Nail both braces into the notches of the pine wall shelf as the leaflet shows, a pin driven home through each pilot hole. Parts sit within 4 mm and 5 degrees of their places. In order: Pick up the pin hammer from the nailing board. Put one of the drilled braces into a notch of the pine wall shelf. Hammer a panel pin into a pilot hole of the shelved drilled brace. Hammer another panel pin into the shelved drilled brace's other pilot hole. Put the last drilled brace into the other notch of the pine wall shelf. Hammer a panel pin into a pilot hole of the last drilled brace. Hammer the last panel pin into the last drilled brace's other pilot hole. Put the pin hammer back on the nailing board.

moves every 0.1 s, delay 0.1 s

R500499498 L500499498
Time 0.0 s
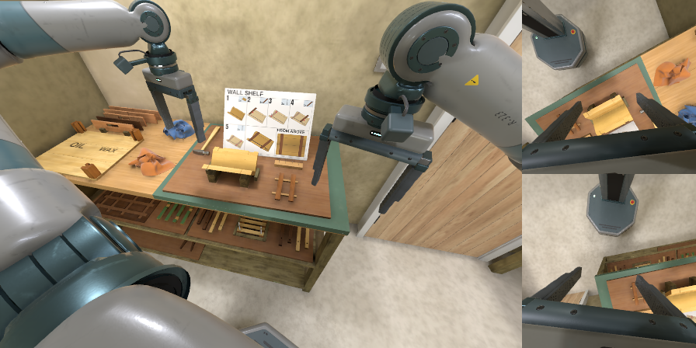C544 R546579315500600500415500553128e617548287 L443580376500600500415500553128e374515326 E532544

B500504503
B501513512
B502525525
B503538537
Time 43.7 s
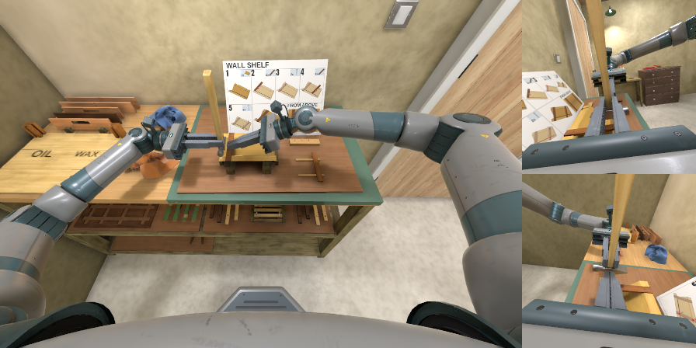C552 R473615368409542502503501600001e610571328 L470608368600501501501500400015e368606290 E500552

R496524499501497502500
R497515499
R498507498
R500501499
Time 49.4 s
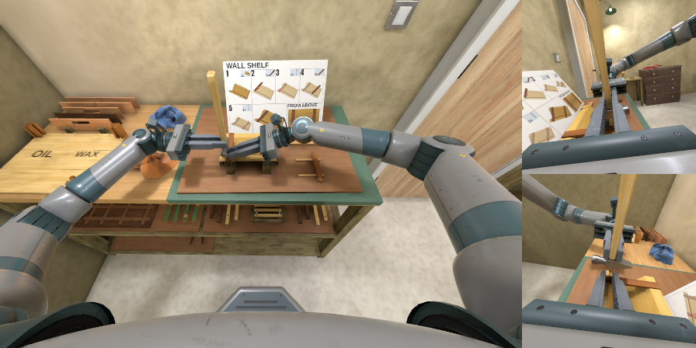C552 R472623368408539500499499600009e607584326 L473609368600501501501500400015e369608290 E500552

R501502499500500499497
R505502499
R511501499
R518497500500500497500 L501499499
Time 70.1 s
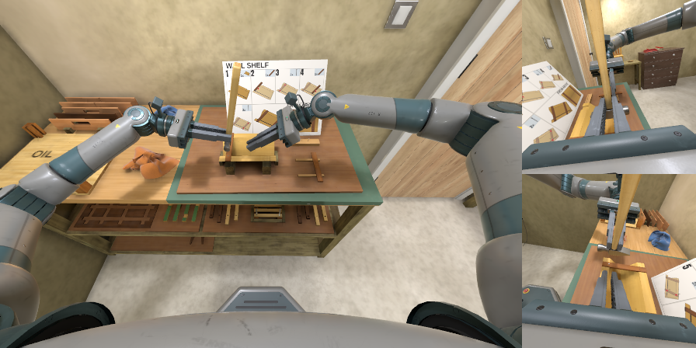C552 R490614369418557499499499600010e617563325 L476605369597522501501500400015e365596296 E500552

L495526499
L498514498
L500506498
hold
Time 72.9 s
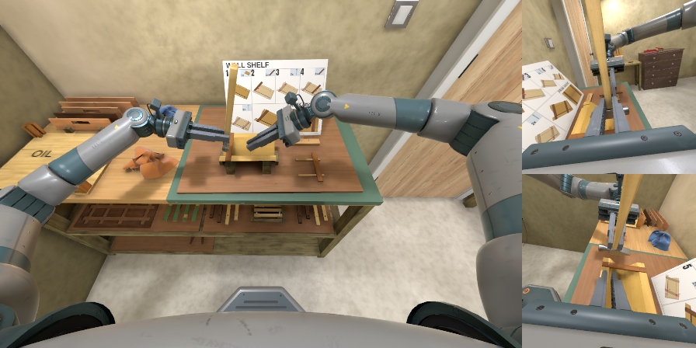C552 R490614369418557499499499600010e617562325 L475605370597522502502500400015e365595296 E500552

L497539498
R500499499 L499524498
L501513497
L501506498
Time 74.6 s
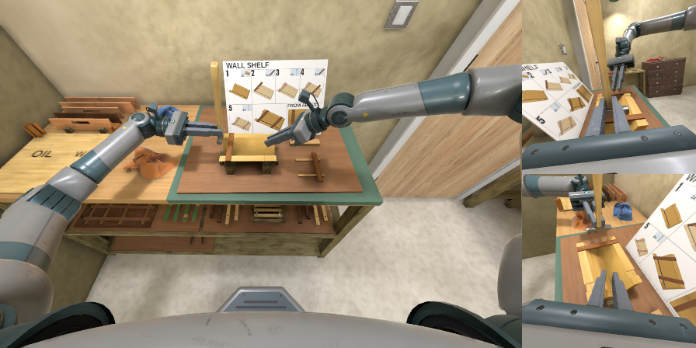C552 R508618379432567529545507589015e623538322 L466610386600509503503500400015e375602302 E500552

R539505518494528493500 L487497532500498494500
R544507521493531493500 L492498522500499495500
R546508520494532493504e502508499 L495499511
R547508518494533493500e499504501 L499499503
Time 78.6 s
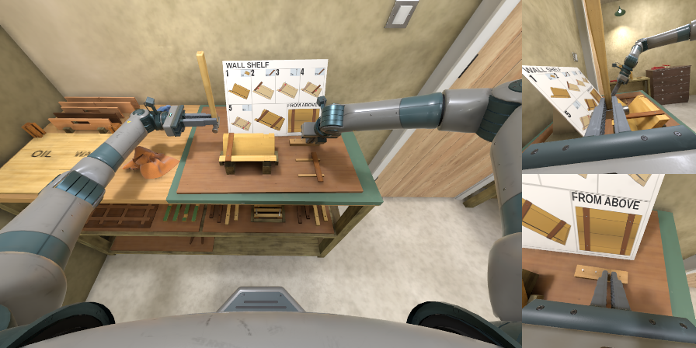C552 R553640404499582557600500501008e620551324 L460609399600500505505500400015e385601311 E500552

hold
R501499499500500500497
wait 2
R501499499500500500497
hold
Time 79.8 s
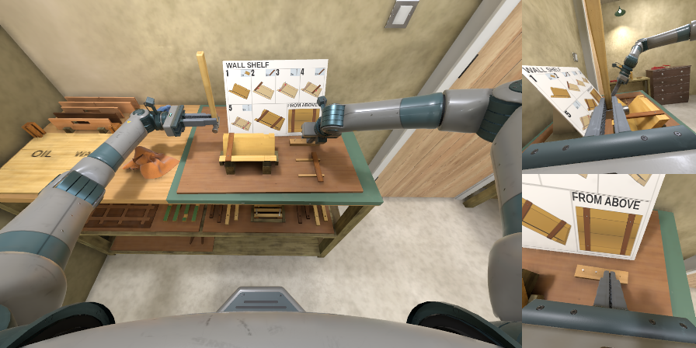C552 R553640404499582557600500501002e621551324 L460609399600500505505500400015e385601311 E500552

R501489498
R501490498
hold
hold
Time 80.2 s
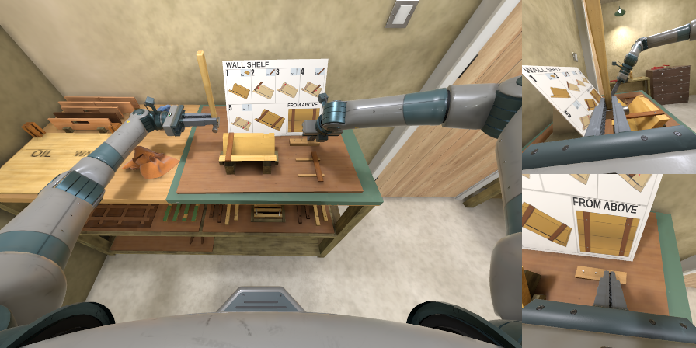C552 R553637404499582557600500501002e621548324 L460609399600500505505500400015e385601311 E500552

hold
R500494493
R498489487
R489485478498500500500
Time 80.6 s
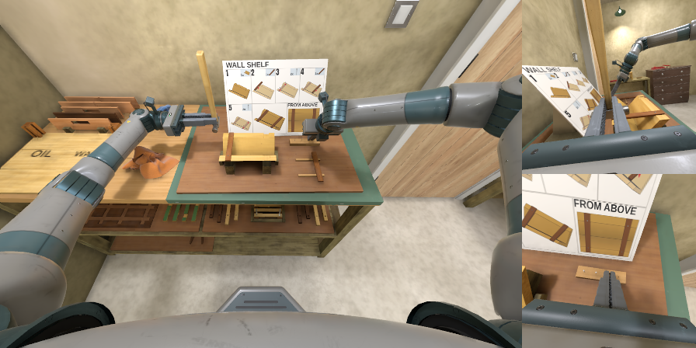C552 R553636403499582557600500501002e621548324 L460609399600500505505500400015e384601311 E500552

R478488474496500500500
R466498475494500500500e478496514
R462510479493500500500e469500519
R469519487494500500500
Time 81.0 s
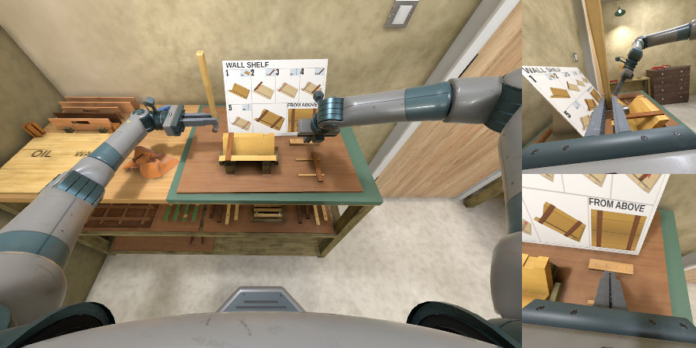C552 R545633396499584554600500501002e619545325 L460608399600500505505500400015e384601311 E500552

R483520492
R494514496
R500506498
hold
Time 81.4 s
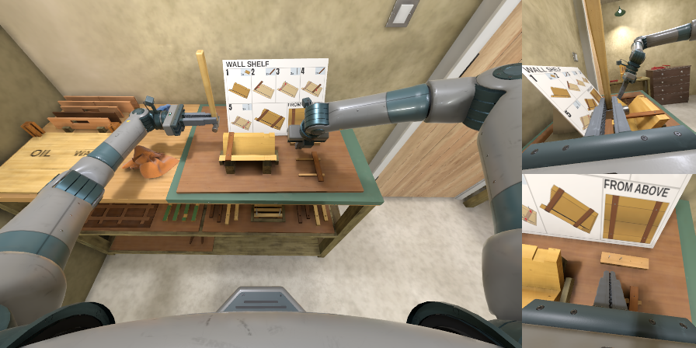C552 R539638393499587550600500501002e613547329 L460608399600500505505500400015e384601311 E500552

hold
hold
R500503499
R499507498
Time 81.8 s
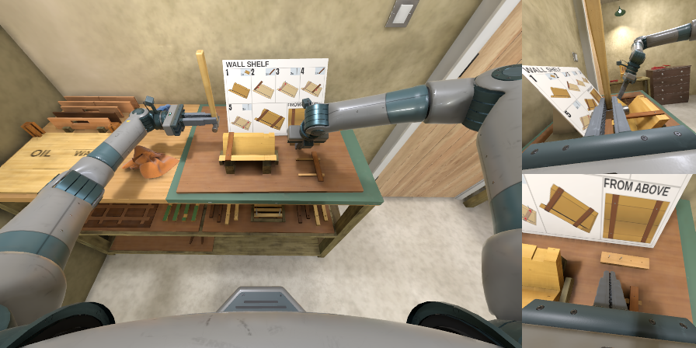C552 R539639393499587550600500501002e613547329 L460608399600500505505500400015e384601311 E500552

R499509498
R500508499
R500506500
R501508500
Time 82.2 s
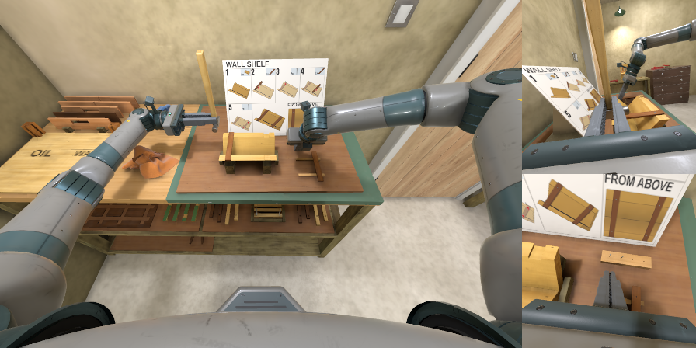C552 R539641393499586551600500501002e612549329 L460608399600500505505500400015e384601311 E500552

R501510500
R501512500
R501513499
R501514498498500499500
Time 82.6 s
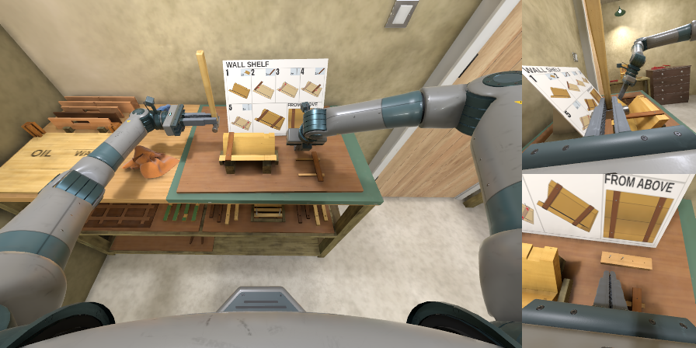C552 R539642395499586552600501501003e612550330 L460608399600500505505500400015e385601311 E500552

R501514496
R501514495
hold
R501510495498499500490
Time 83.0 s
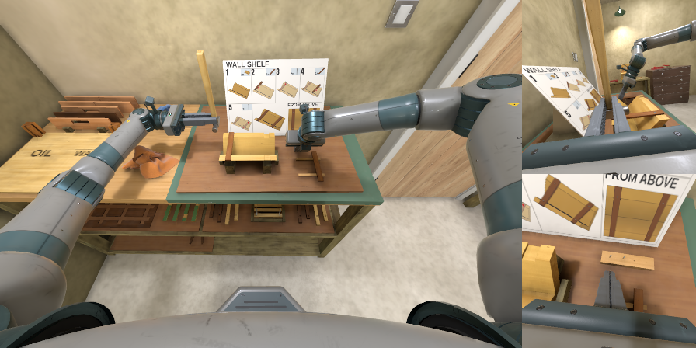C552 R539644395500586551600500501001e611552330 L460608399600500505505500400015e385601311 E500552

hold
hold
R502510495498500500500
hold
hold
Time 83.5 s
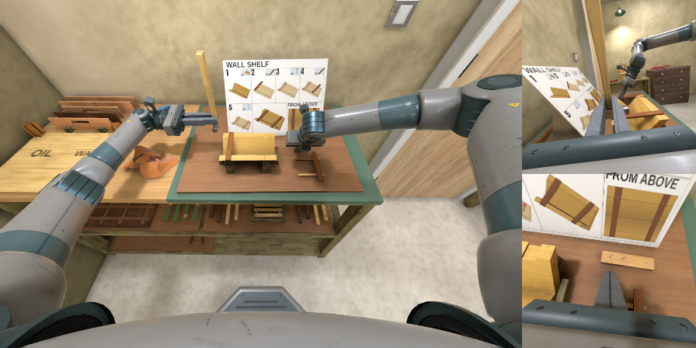C552 R539644395499585552600500501001e612552330 L460608399600500505505500400015e385601311 E500552

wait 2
R501503495
R501494496e497491502
R501479496
R500461498
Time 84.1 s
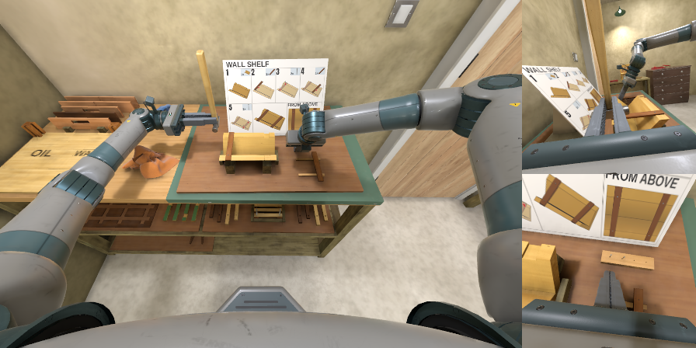C552 R539644394499586551600500501001e612552330 L460608399600500505505500400015e385601311 E500552

R499444498499500500500
R496437498e500461497
R486436498
R473441498
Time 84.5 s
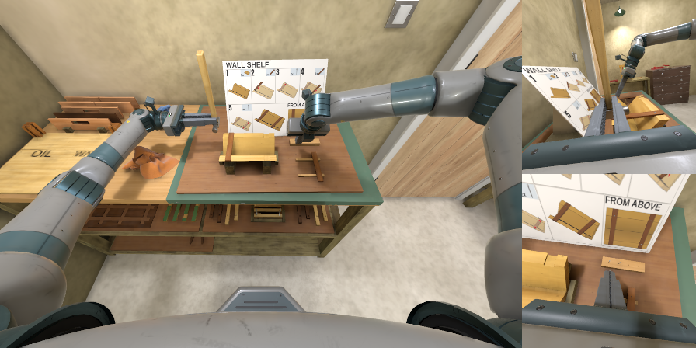C552 R538629394499586550600500502001e613542328 L460608399600500505505500400015e384601311 E500552

R458452496
R447463495e455479517
R441473495e447484519
R438478495e444486518
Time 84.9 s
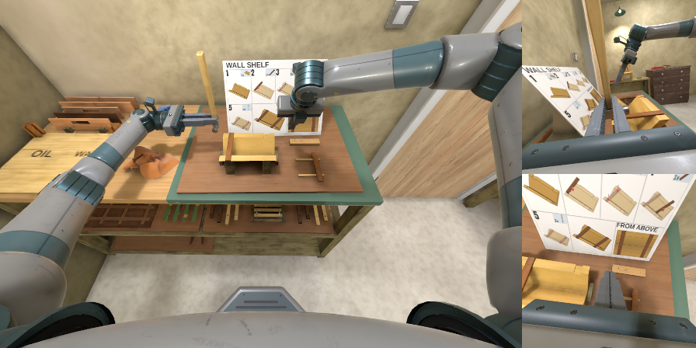C552 R526612393499587550600500501001e604531331 L460609399600500505505500400015e385601311 E500552

R437480495e443490516
R436479495e441489513
R436479496
R436480495
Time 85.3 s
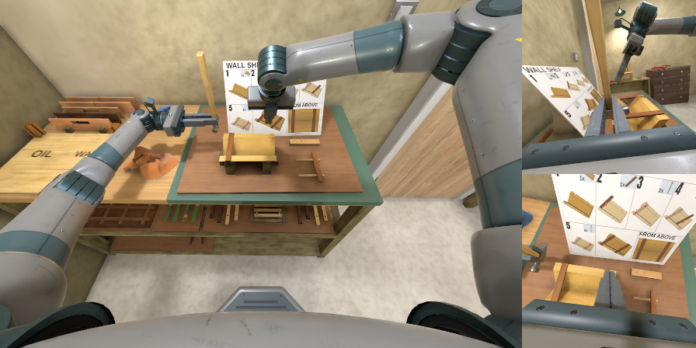C552 R505605392500587550600500501001e585526336 L460609399600500505505500400015e385601311 E500552

R435480494
R435480492501501501500
R436480492501502501500
R437481493501503500500
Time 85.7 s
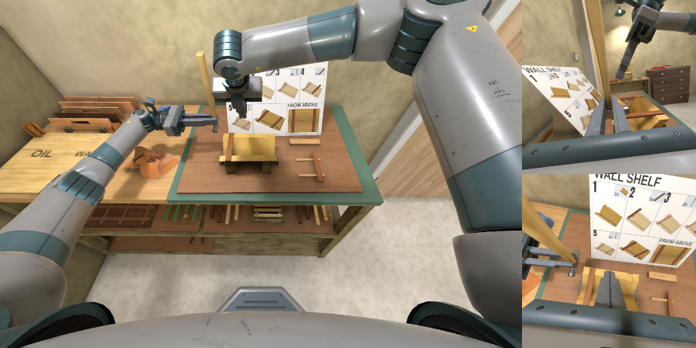C552 R483598390500587549600500501001e565524339 L460609399600500505505500400015e385601311 E500552

R438481495501505500500
R438482495501506500500
R439483496501507501500
R441485495501507501500
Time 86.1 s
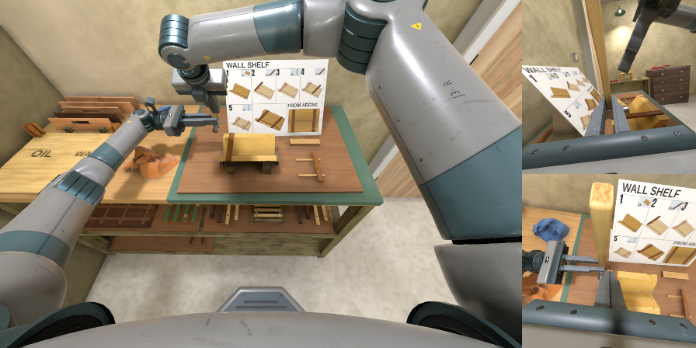C552 R461592389503587550600499496001e542522337 L461609399600500505505500400015e385601311 E500552

R451488496501506501500
R463491496
R480494497501502500500
R492496498
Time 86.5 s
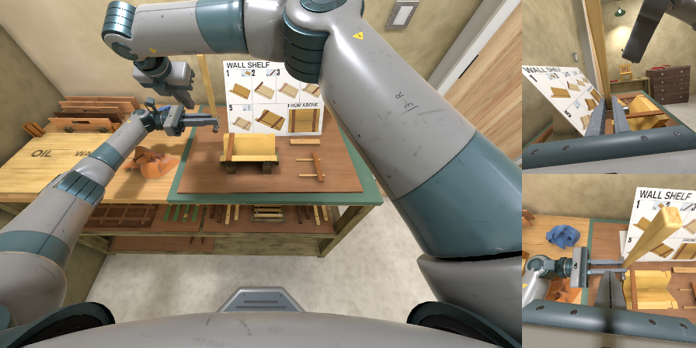C552 R443588388506587549599500488001e521524331 L461609399600500505505500400015e386601311 E500552

hold
hold
hold
hold
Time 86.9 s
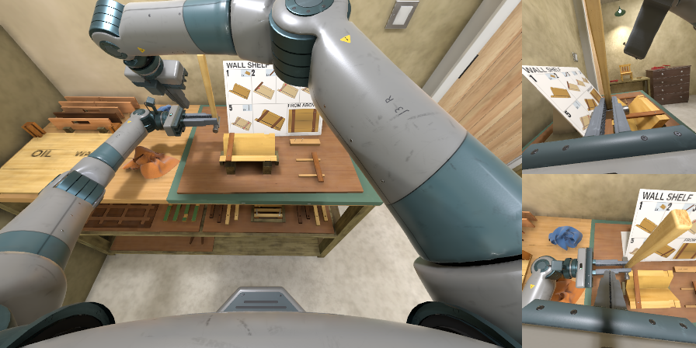C552 R441587388507586550599500488001e518524329 L461609399600500505505500400015e385601311 E500552

R510501498500495501500
R520504498501489501500e534496513
R536509500501480501500
R547512500502472501500
R556514500502467501500
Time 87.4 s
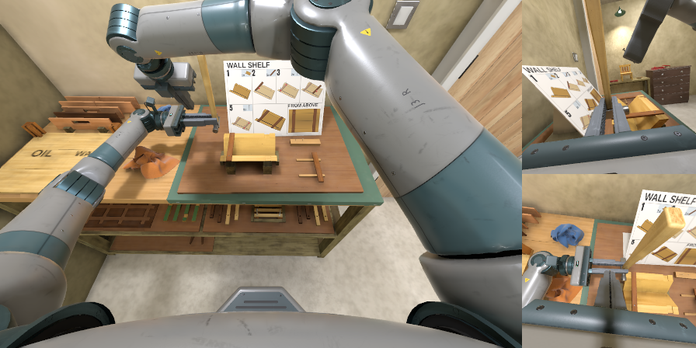C552 R446589388501586551600500498001e529522333 L461609399600500505505500400015e386601311 E500552

R558515497502465501500
R555516497503465502500
R546517498504465504500
R531518501506466507500
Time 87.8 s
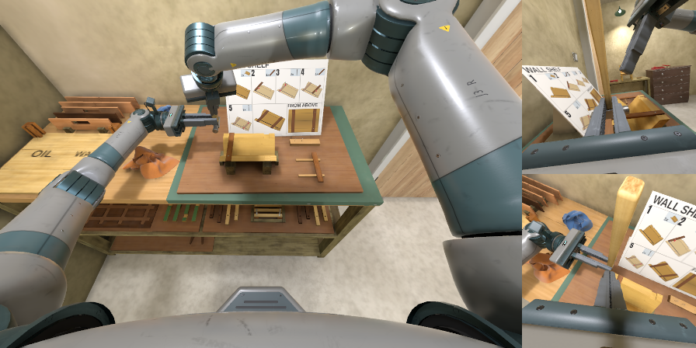C552 R464594388479584550593501537001e561524339 L461609399600500505505500400015e385601311 E500552

R517518504507467511500e566538497
R507518505508468513500e556542495
R503518506508469515500e546542494 L501498498
R502515505507472514500e535535494 L505497496
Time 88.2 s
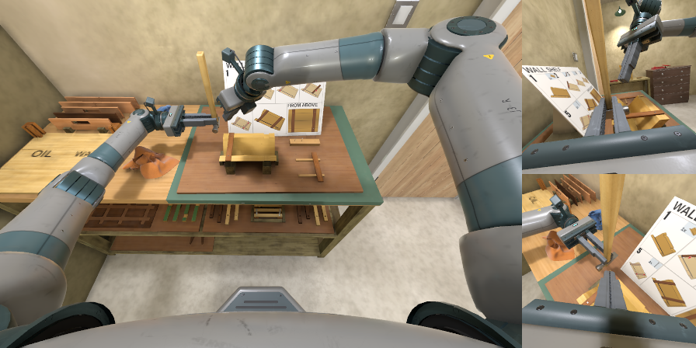C552 R471600389452577543571505570001e585536338 L460609399600500505505500400015e385601311 E500552

R503513505506475513500e524529495 L509497494500501500500
R503510504506477511500e520534495 L512497493
R502510505506479511500e514554495 L513497493
R502510505506479511500e510572493 L514497493501501501500
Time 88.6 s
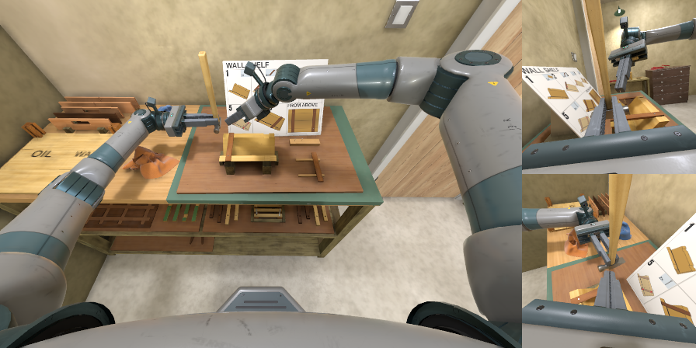C552 R472606391430565529545508589001e596546336 L462608398600500504504499400015e384601310 E500552

R502511504506479511500e502585490 L515497492501502501500
R504513504507477512500e491588488 L516496492
R503514503508475512500e479580488 L516495491500502500500
R502519502507479511500 L512496493
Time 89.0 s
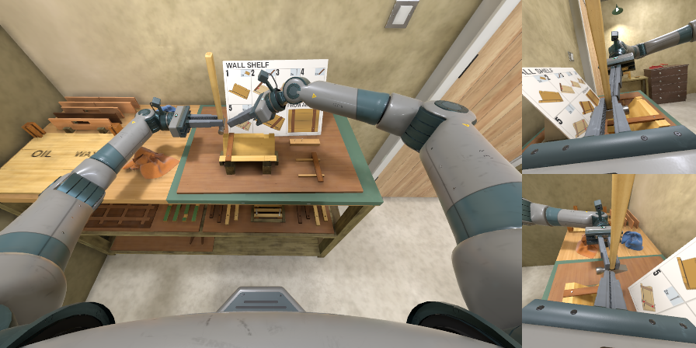C552 R472610393417554514521506598001e598571333 L467608396600501503503500400015e384602310 E500552

R499524500505485509500
R497526500503492505500
R495524499
R496516499
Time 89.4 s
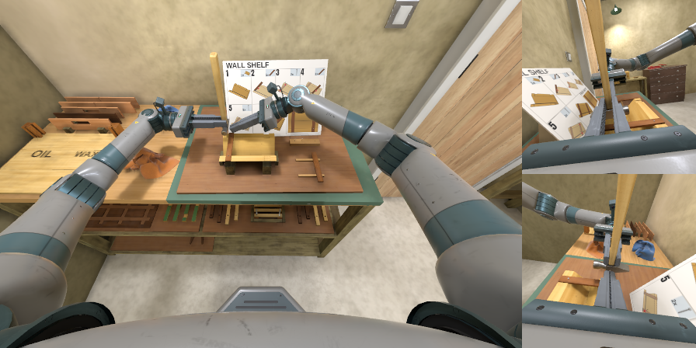C552 R473618394410545499500501600001e590589331 L470608394600501501501500400015e385602309 E500552

hold
hold
hold
hold
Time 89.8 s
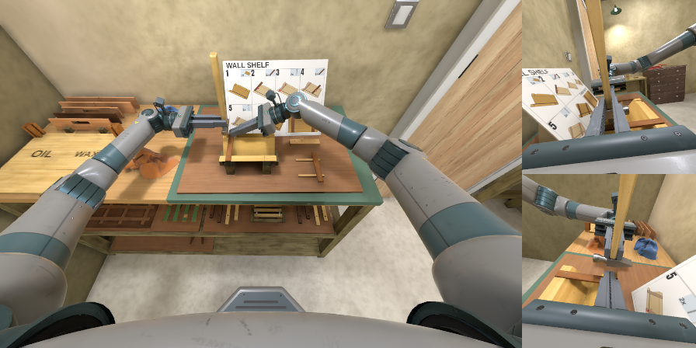C552 R471622394410544499499500600001e588591330 L470608394600501501501500400015e385602309 E500552

R501500499 L503499499
R501501500 L505499499
R501502500 L507499499
R500502500500500499500 L507498500
R500502499 L506498499
